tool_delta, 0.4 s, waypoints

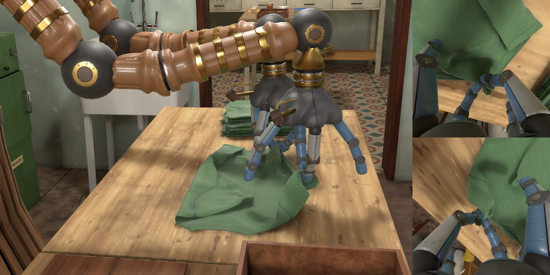R 188 427 970, 0 100 0, -7 0 100, 0, tips 0 -11 179, 116 0 177, 0 9 179, -116 0 177. L 164 463 1216, 6 100 -4, -84 7 54, 0, tips 0 11 175, 116 0 177, 0 -9 174, -116 0 177. Camera 500, -1 34 94, 100 3 0

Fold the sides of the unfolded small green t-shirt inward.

R526504493500499510499t500528481i501500500m500462470r500500500 L502509494507500501500t500484489i500500500m500525481r500500500
